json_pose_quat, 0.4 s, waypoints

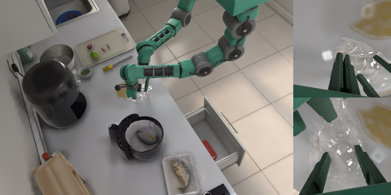R 469 46 925, 37 29 -88, 62 -79 0, 55. L 528 96 937, 3 -6 -100, -54 -84 4, 2. Base. Camera 725 1039 2280, -16 -56 -82, -89 43 -12
{"right": {"position": [0.469, 0.046, 0.925], "rotation": [0.078, -0.917, -0.318, -0.227], "gripper": 0.055}, "left": {"position": [0.528, 0.096, 0.937], "rotation": [0.027, 0.958, -0.283, 0.023], "gripper": 0.002}, "base": [0.000, 0.000, 0.000]}

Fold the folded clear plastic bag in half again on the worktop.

{"right": {"rotation": [0.078, -0.917, -0.317, -0.227]}, "left": {"position": [0.517, 0.089, 0.963], "rotation": [0.111, 0.938, -0.319, 0.074], "gripper": 0.004}}
